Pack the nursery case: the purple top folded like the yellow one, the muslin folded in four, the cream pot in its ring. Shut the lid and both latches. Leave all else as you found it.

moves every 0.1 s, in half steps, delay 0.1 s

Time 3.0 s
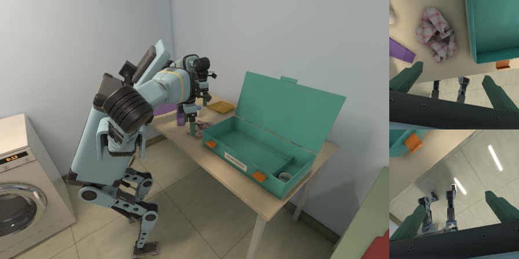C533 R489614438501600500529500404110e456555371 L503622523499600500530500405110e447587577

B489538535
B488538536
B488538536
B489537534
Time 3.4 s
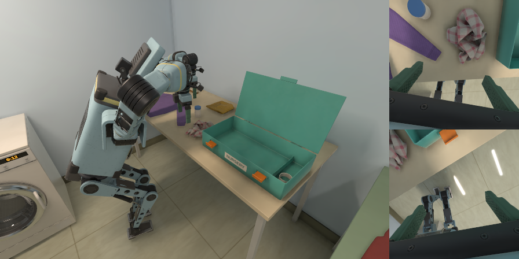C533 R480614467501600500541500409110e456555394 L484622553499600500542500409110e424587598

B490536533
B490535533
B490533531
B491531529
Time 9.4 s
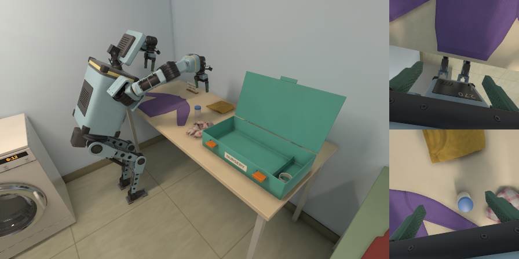C533 R515636601511599509561500421110e464584537 L401608647477596482562500421110e350579695

R534510513 L489494494497500503500
R524504509 L492496494
R522504508 L492496494497500503500
R522504508501498498500e508526515 L494496495
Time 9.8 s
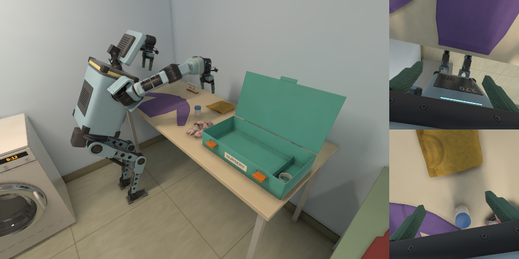C533 R523639604513599509561500421110e465587542 L398607645475595481562500421110e350579695

R521506509e511536515 L494496495
R521506509501500498500e513546516 L494496495499500502500
R520506507e513556516 L494496495497500503500
R516506500e509542510 L495498496
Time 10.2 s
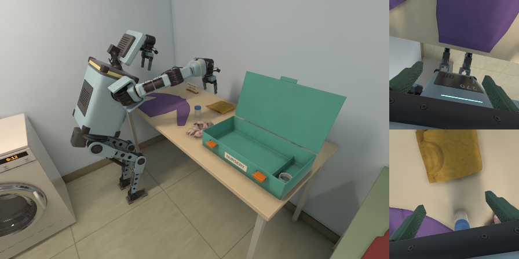C533 R528640606513599510562500422110e467597546 L397606644473594479562500421110e350578695

L498500499
hold
R500500500
hold
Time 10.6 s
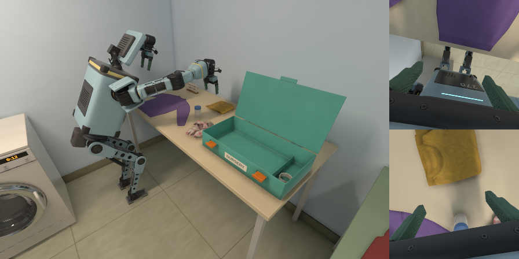C533 R529640605513599510562500421110e468599546 L396605644473594479562500421110e350578695

R500492500e501498498 L500492500e509510502
R499476502501500498500e501498498 L498478499e523524506
R497452500503500497500e500482497 L498464499501500498500e522508502
R498426499504500495500e494456495 L498452499e508476494
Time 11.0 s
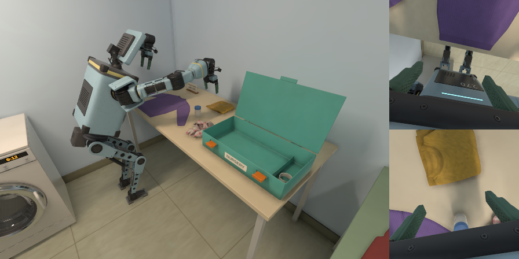C533 R529636605514598511562500421110e468597546 L396602644473594479562500421110e353580695

R497418497504500495500e491446495 L498450499e499460492
R495410496505500494500e489438494 L498450499e496454492
R497416497505500494500e489440494 L500456500e494454492
R497430497504500495500e491448495 L500466500e494462495
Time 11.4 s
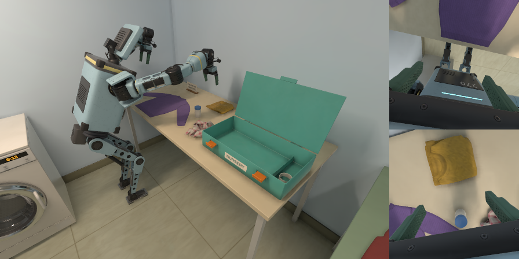C533 R529617605519597515562500421110e466584544 L396591644474594479562500421110e352571693

R495426496504500495500e489446494 L501466498e494460495
R494408495505500494500e486434488 L500460500e492454494
R491404492506500492500e485430487 L500462500e492456494
R491422495505500494500e485440487 L502474501e491462495
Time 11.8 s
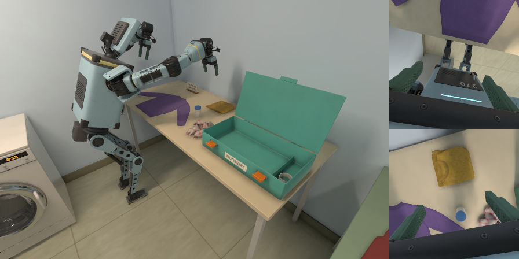C533 R527596603524595519562500421110e463570542 L396581644473594479562500421110e351561692

R497460497e491466492 L503492503e494480498
L505502504499500502500e497494500
L503506503
R500494500
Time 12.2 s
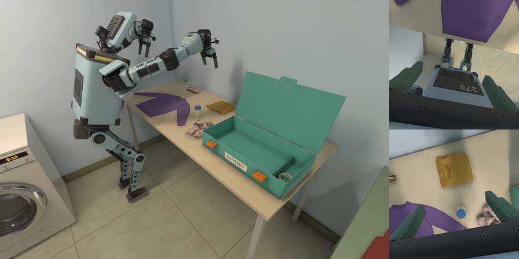C533 R527592603524595519562500421110e462566542 L396581644472594479562500421110e350559692

hold
hold
B506497500
B518491500
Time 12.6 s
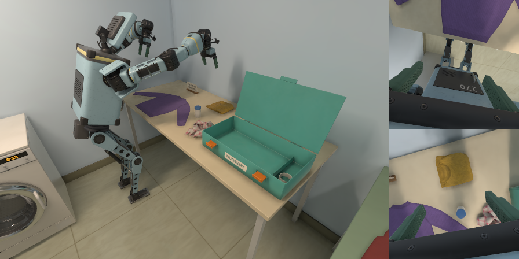C533 R527591603525595520562500421110e462566542 L396580644473594479562500421110e351559692

B530486499
B535484499
B530487499
B517493500
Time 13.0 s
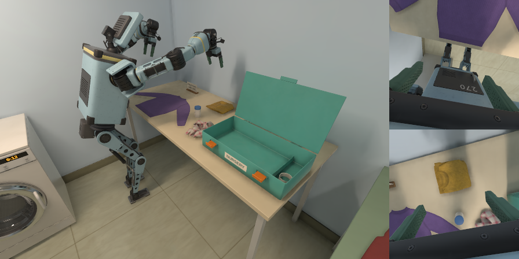C533 R542592606524595519561500421110e477566545 L411581647472594479562500421110e366559695

R486488498500500497500
hold
hold
R506504499
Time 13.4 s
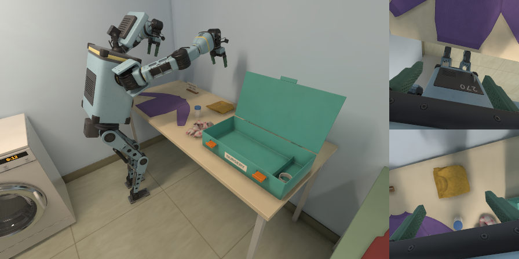C533 R542590607526595519561500421110e478566545 L412580648473594479562500421110e366559696

hold
hold
hold
hold
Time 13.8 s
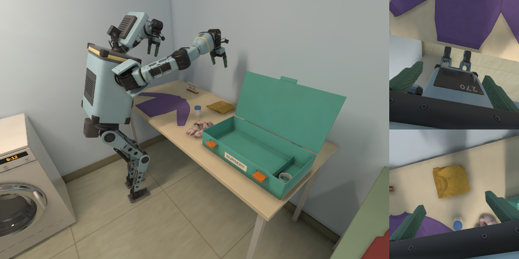C533 R543591607525595519561500421110e478566545 L413581648473594479562500421110e367559696

hold
hold
R501500498
R498496493
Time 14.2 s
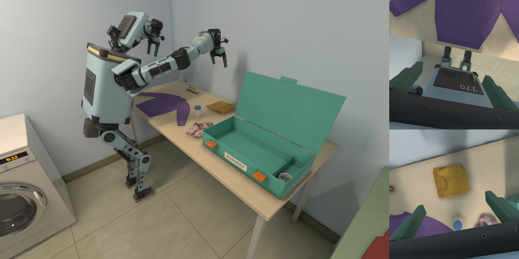C533 R543591607525595519561500421110e478566545 L413580648473594479562500421110e367559696

R498494483496502499500
R500492474494504498500
R500492466493506499500e496486476
R496490455491508498500e498482467
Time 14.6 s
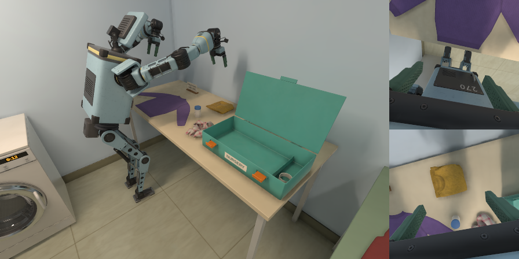C533 R543590601527595515559496420110e478564541 L413580648473594479562500421110e367559696

R494488445488508498500e495482459
R493492434487510500500e496480458
R490498427486512501500e493484450
R487504416485514503500e492484444
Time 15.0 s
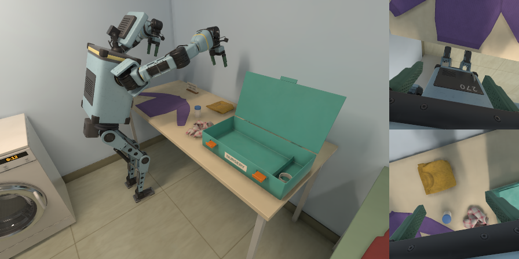C533 R541588590528596505554489416110e476560531 L412580648473594479562500421110e367559696

R481510407483516504500e489482439
R474516400482518509500e484484435
R466526394483518512500e485490433
R460534391483520514500e482498428
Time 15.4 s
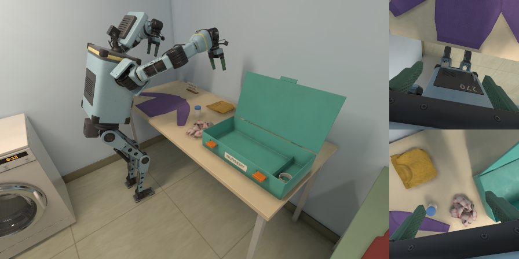C533 R536591569524597490544480412110e473557516 L412580648473594479562500421110e367559696

R453544388482522516500e479504425
R444552386483522517500e476508423
R436560389485522518500e473516420
R431566396487524518500e471528419
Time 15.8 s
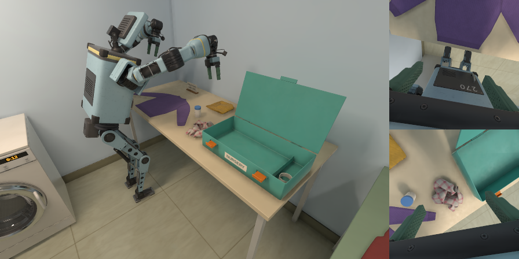C533 R523603541507596474530473409110e468559499 L413581648473594479562500421110e367559696

R427570403490526515500e468536419
R427578419493526512500e469550422
R429580438498526509500e469558430
R434580461502522504500e472568440
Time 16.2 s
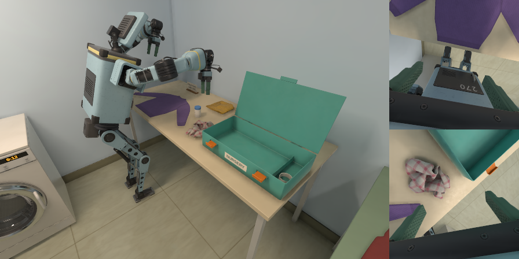C533 R509618525494595469517470406110e461570482 L413580648473594479562500421110e366558696

R436580483504518501500e477578452
R442576504507516498500e480578465
R445570522508514496500e486578476
R448564537511510496500e490578487
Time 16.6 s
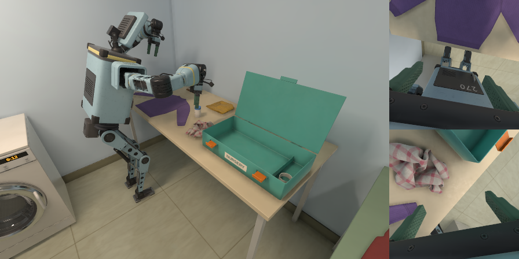C533 R496635522491596474504475403110e456588473 L413580648473594479562500421110e367559696

R449556549512506495500e493576496
R451546558514504496500e497574503
R455536564515502494500e501568511
R455530564514500496500e504564517
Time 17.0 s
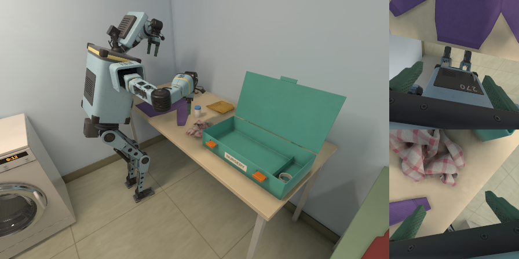C533 R484648536495599485498485401110e456604474 L413580648473594479562500421110e367559696

R459522562514500496500e506556521
R464514559514498496500
R468510551512498495500
R473506542511498496500
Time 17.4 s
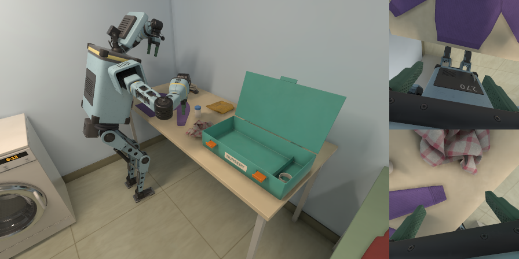C533 R476651547498600494499494400110e457615479 L413580648473594479562500421110e367559696

R477504533510498498500
R484502526
R490500515503500500500
R496500507
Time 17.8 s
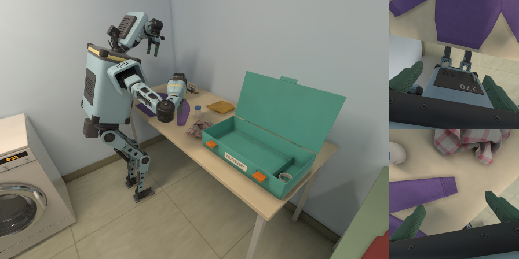C533 R472652554500600499499499400110e458619482 L413580648473594479562500421110e367559696

hold
R500500500
hold
R500500500500500500460
R500520500501500498460e497482487
